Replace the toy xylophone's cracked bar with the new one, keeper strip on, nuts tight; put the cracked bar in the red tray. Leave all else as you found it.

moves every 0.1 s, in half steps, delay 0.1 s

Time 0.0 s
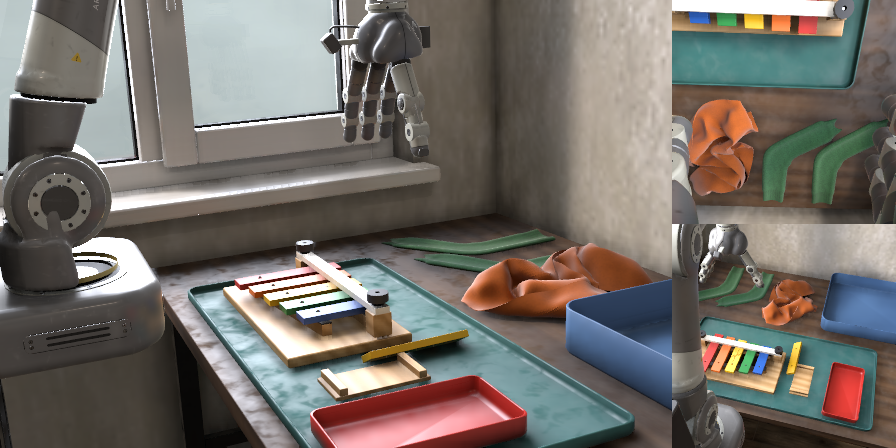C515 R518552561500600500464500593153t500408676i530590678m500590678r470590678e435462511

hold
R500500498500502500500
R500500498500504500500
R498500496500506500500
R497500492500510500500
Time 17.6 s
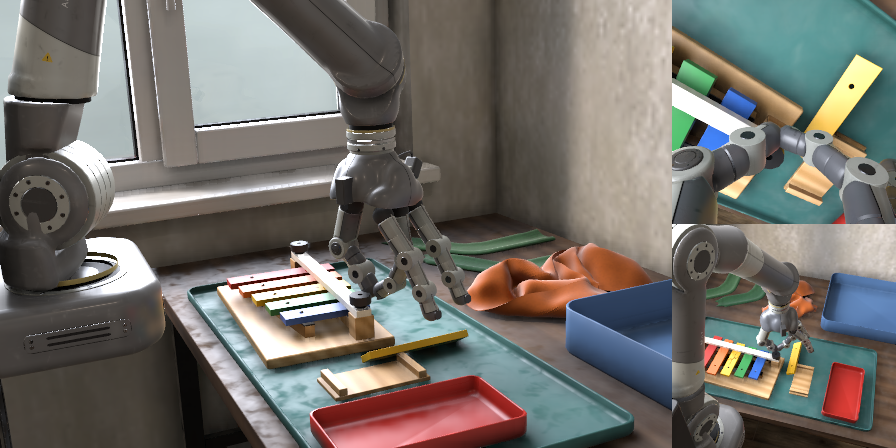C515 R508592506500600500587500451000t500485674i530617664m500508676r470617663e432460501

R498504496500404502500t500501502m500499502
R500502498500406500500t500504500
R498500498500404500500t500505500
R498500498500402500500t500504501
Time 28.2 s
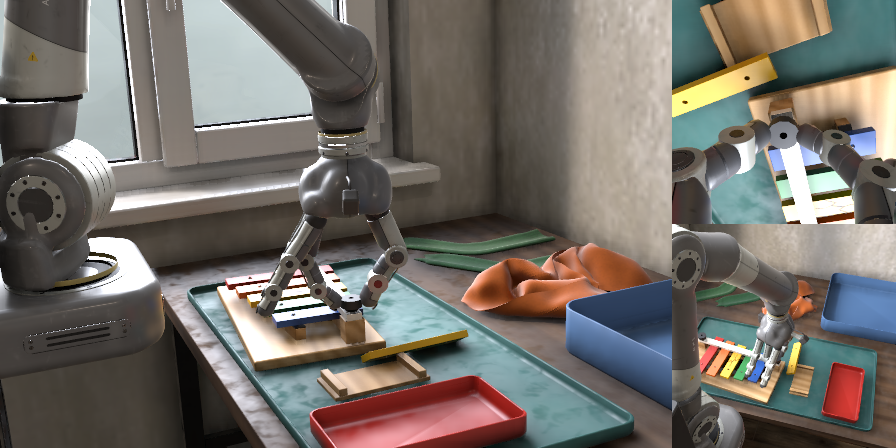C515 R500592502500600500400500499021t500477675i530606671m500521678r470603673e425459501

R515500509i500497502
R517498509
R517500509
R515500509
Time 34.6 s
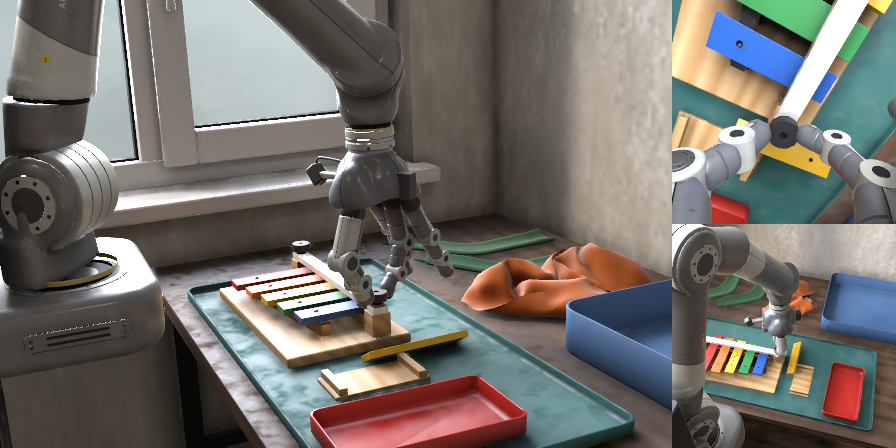C515 R508592506500600500562500579021t500477675i530594676m500520678r470608670e431460499

R500498500500430500500
R500498498500426500500
R498498498500424500500
R498498498500424500500e501500492
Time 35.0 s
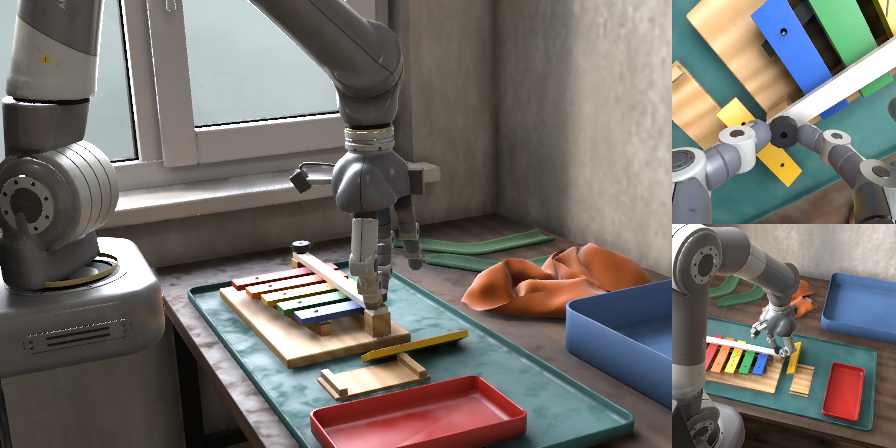C515 R508592506500600500513500599021t500477675i530594676m500521678r470608670e431460499

R500498500498424500500
R500496500498424500500
R500496500500422500500
R500498500500424500500
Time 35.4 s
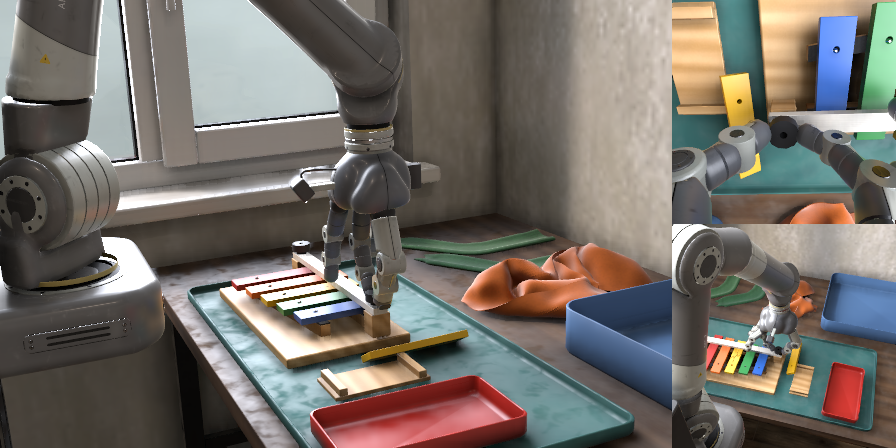C515 R508591506500600500462500593021t500477675i530594676m500520678r470608670e431460498

R500498500500426500500
R500496500500434500500
R502496500500448500500
R500498500498464500500
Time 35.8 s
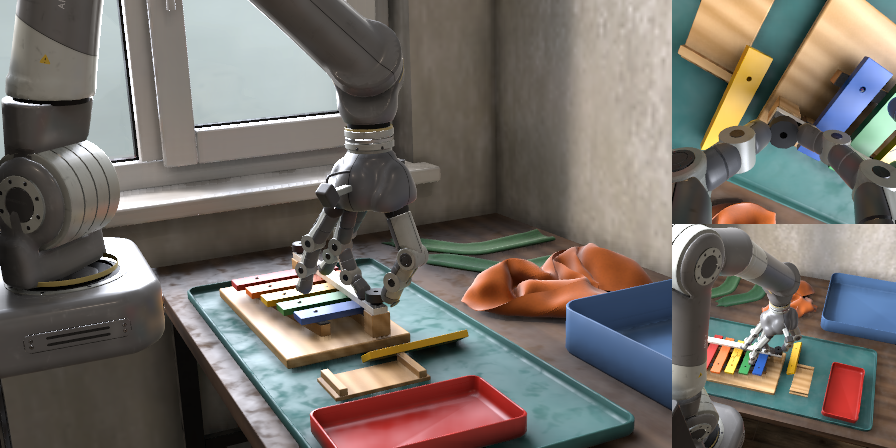C515 R508591506500600500419500558021t500477675i530594676m500521678r470608670e431460497

R500498500498478500500
R500498500500490500500
hold
hold
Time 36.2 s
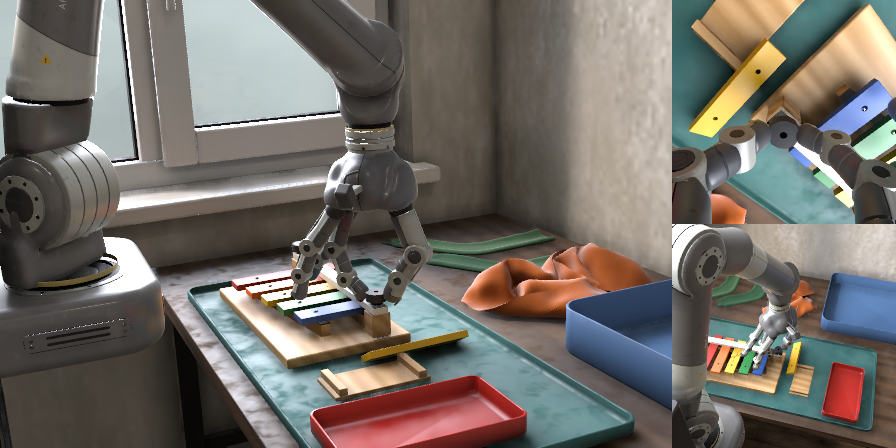C515 R508592506500600500409500542021t500477675i530594676m500521678r470608670e432460497

Rt500513495m500477491
Rt500505499m500492498
Rt500499500m500501500
Rt500498500m500502500
R500498500t500497499m500503499
Rt500496499m500503499
Rt500491500i500514493m500509500r500508494
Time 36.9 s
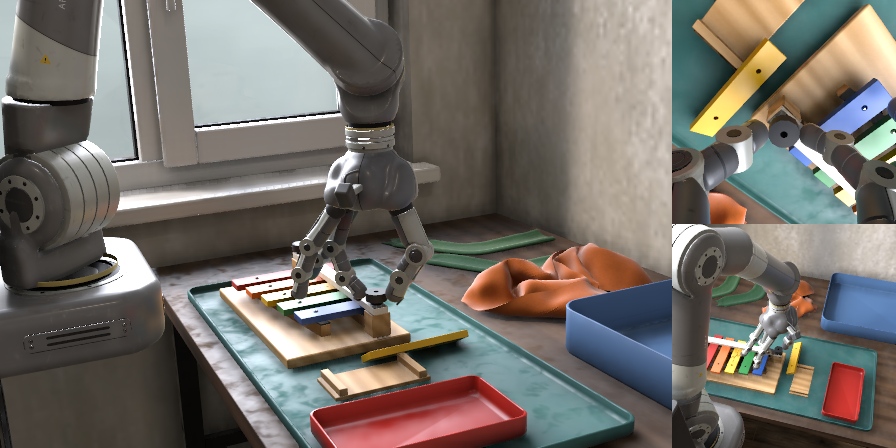C515 R508591506500600500409500542028t500473675i530594676m500524678r470608670e431460497

Rt500493500i500517491m500507500r500511492
Rt500495501i500521488r500509494
Ri500515490
R500500500500504500500i500512491r500506495
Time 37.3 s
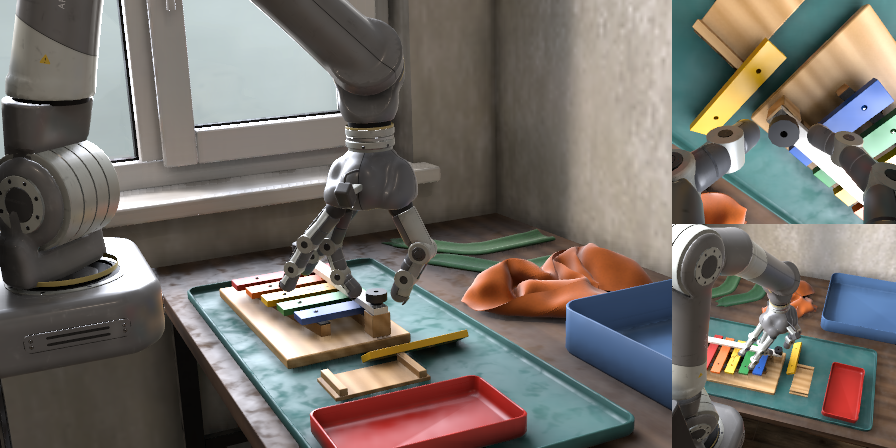C515 R508591506500600500409500542041t500467676i530614666m500531678r470616664e431460497

R500500500500522500500i500508493r500508493
R500500500500542500500i500506495
R500500500500566500500
R500500500500586500500
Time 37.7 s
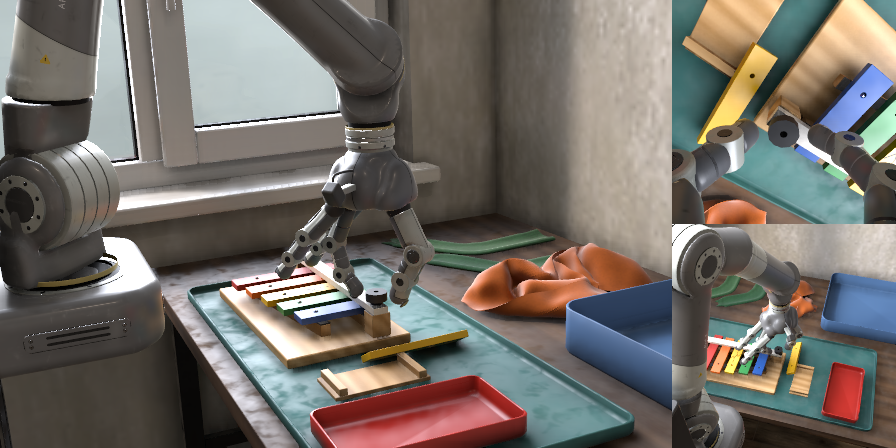C515 R508591506500600500421500562042t500466676i530624657m500531678r470623658e432460497

R500500500500594500500r500501499
R500502500500596500500
R500500500500596500500
R498500498500594500500
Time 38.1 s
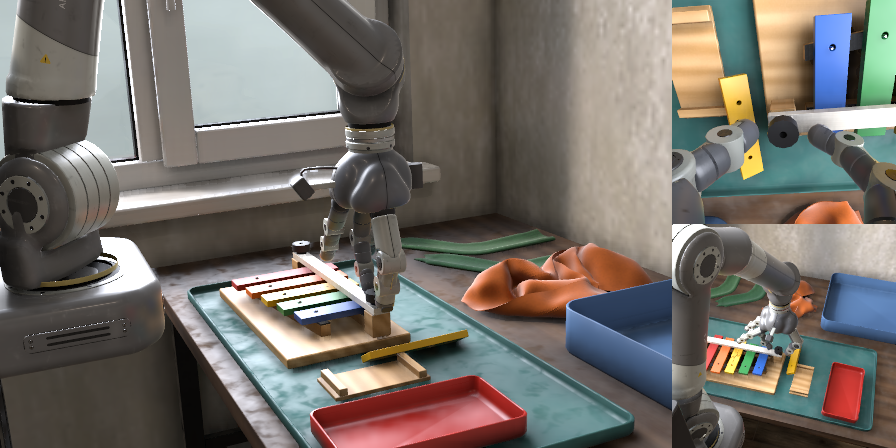C515 R508591506500600500482500598042t500466676i530625657m500531678r470625657e432460498

R500500498500594500500
R500500500500594500500
R500500500500594500500
R500500500500594500500
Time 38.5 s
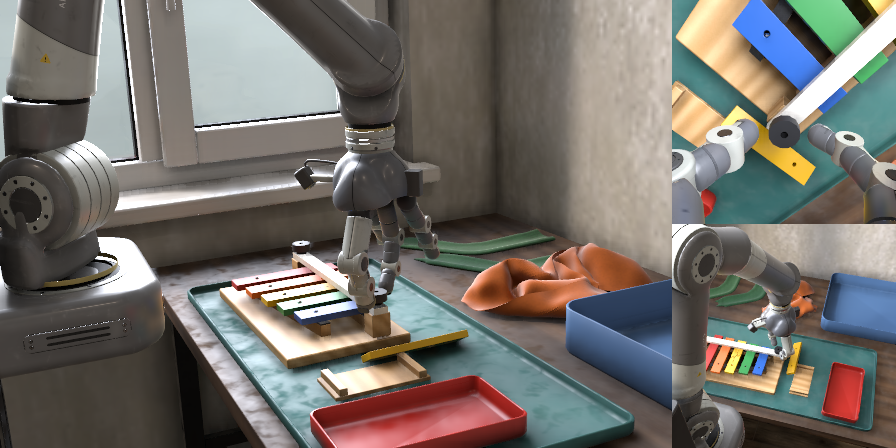C515 R508591506500600500560500580042t500466676i530625657m500531678r470625657e431460499

R500500500500594500500
R500500502500594500500
R500500500500594500500
R500500500500596500500
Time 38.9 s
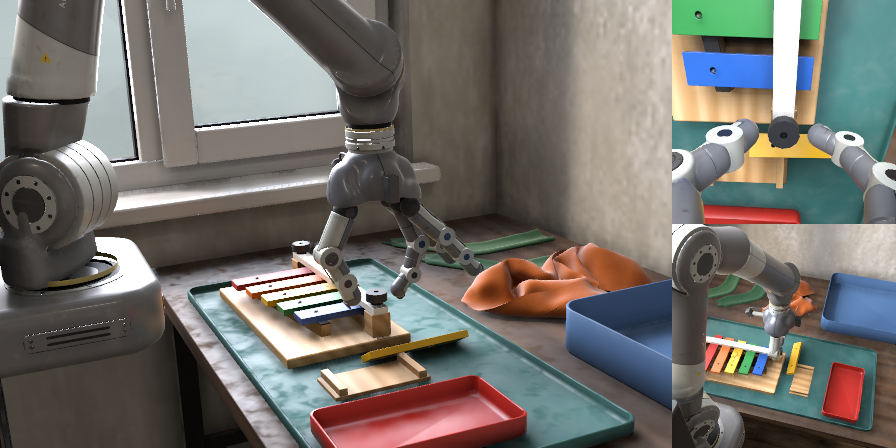C515 R508591506500600500598500520042t500466676i530625657m500531678r470625657e431460499

R500500500500594500500
R500500500500594500500
R500500500500594500500
R500500500500594500500
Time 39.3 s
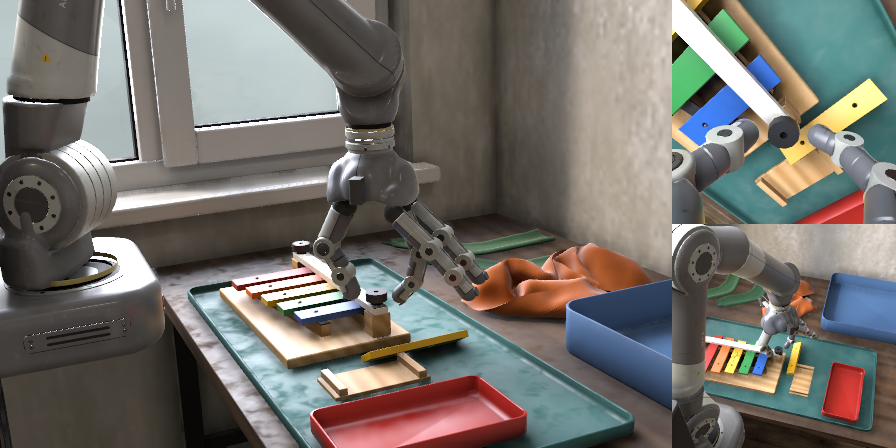C515 R507592506500600500586501449042t500466676i530625657m500531678r470625657e432460500

R498500500500594500500
R498500500500594500500
R500500500500594500500
R502500502500594500500
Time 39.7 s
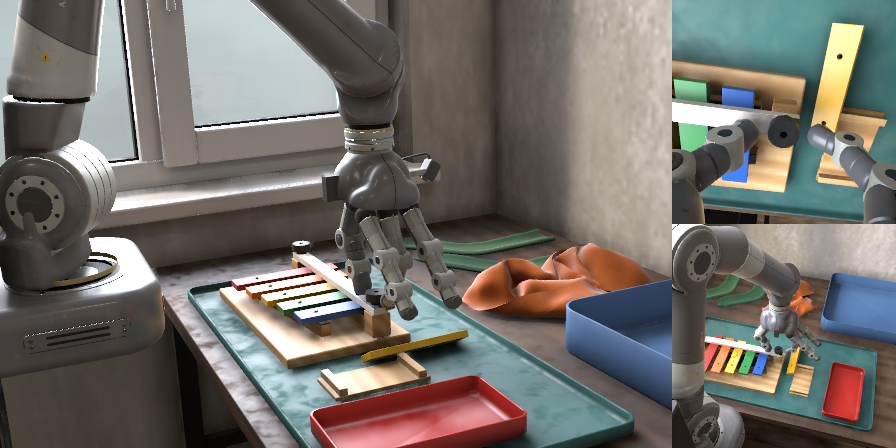C515 R507592506500600501531501405042t500466676i530625657m500531678r470625657e431460501

R502500500500594500500
R500498500500594500500
R498498500500596500500
R500500502500594500500
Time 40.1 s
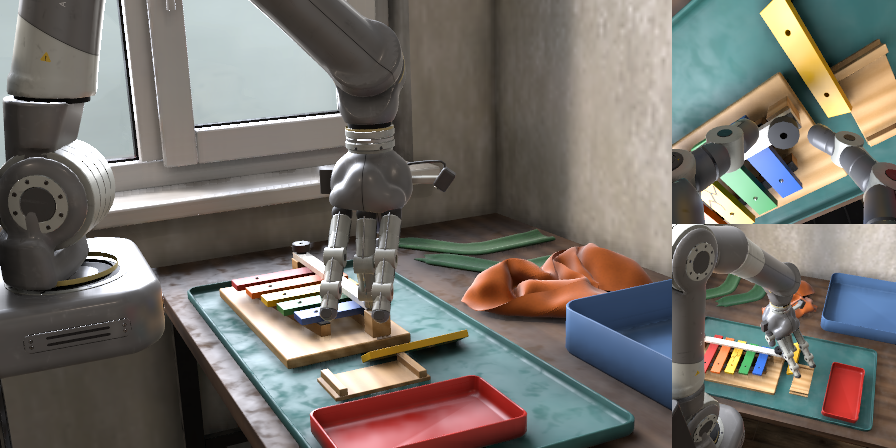C515 R507591506500600501467501406042t500466676i530625657m500531678r470625657e431460501

R500500500498594500500e500502494
R500500500498594500500
R500500498500594500500
R500500502500582500500
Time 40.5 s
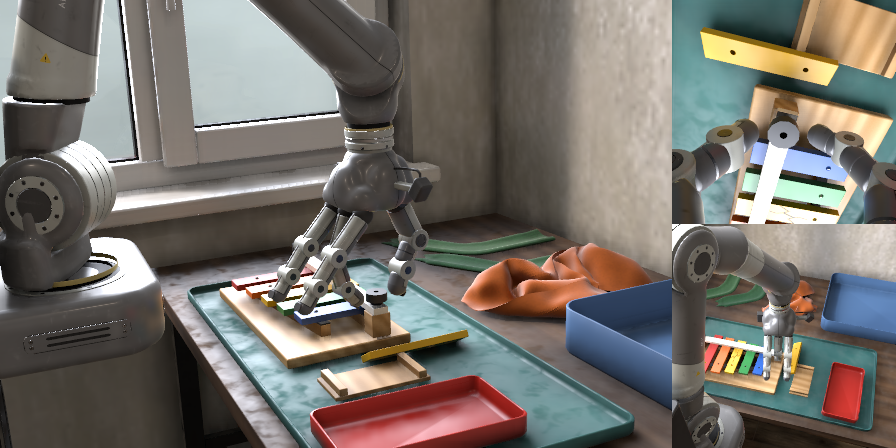C515 R507591506500600500409500460042t500466676i530625657m500531678r470625657e431460500

R500500502500564500500
R500500500500540500500
hold
R500500500500502500500
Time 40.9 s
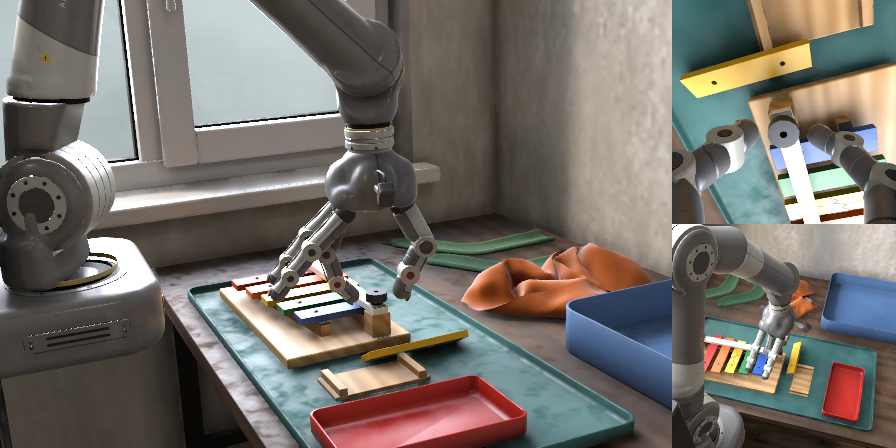C515 R508591506500600500400500491042t500466676i530625657m500531678r470625657e431460501

hold
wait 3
R500502500
hold
hold
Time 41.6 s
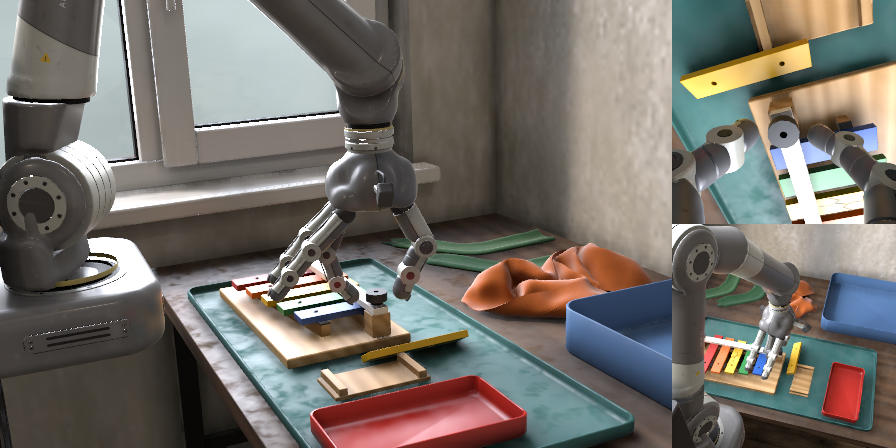C515 R507592506500600500400500491042t500466676i530625657m500531678r470625657e431460501

Rt500501500
Rt500505500m500495500
hold
Rt500505500
Rt500505500m500495500
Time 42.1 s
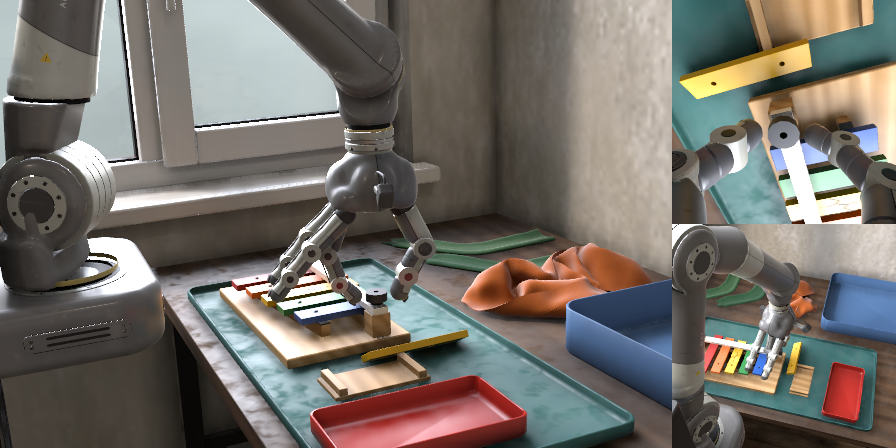C515 R507592506500600500400500491034t500470676i530625657m500527678r470625657e431460501

Rt500505500m500496500
Rt500505500m500496500
Rt500505500m500496500
Rt500501500m500496500
R500500500500488500500t500504499i500499501m500495499r500499501
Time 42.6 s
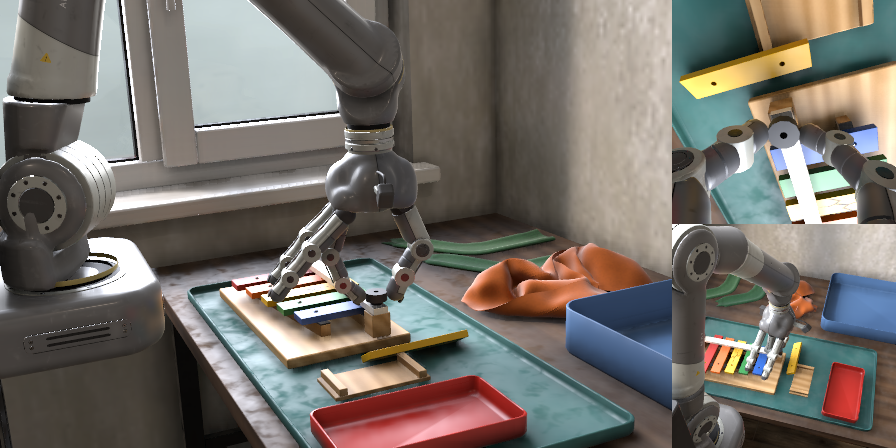C515 R508592506500600500400500491025t500475676i530625657m500523678r470625657e431460501

R500500500500468500500t500511496i500494505m500484494r500494505
R500500500500444500500t500518493i500493506m500475489r500493506
R500500500500422500500t500519492i500492506m500472487r500492506
R500500500500410500500t500519493i500492506m500472488r500492506
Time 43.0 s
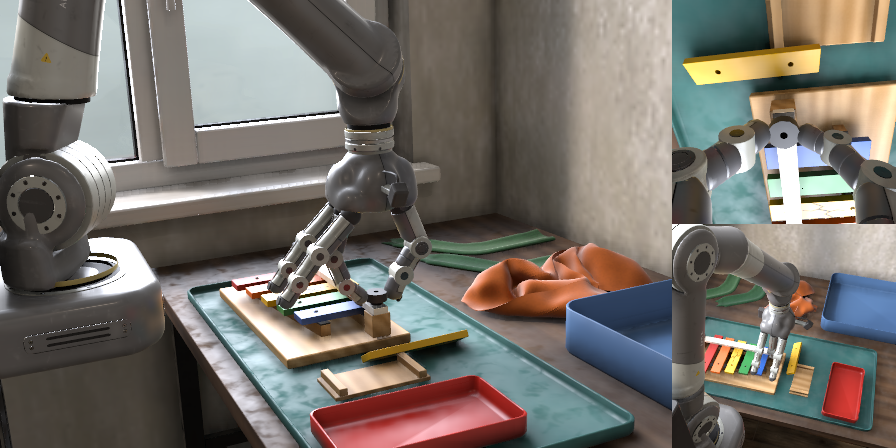C515 R507592506500600500408500460021t500477676i530619661m500521678r470619661e431460501

R500498500500406500500t500519493i500492506r500492506
R500498500500406500500i500492505r500492505
R500498500500406500500i500492505r500492505
R500498500500406500500i500492505r500492505
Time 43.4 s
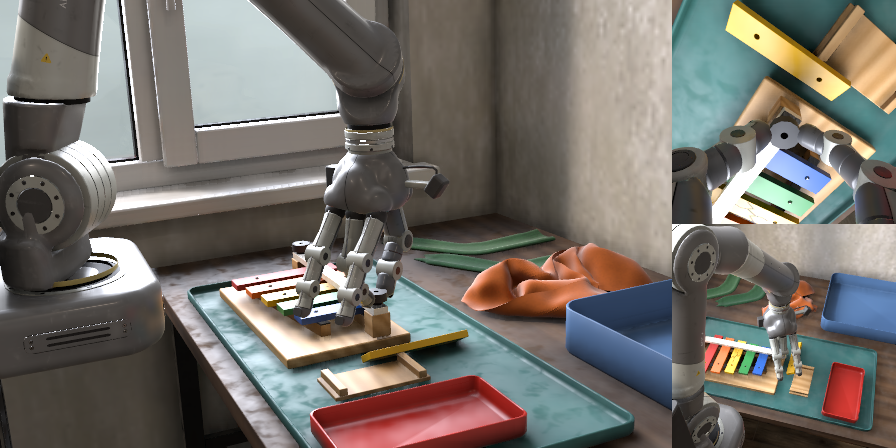C515 R507592506500600500457500410021t500477675i530609668m500521678r470609668e431460500

R500498500502406500500i500492505r500492505
R500498500502408500500i500492505r500492505
R502498500500408500500i500493504r500492504
R502498500500406500500
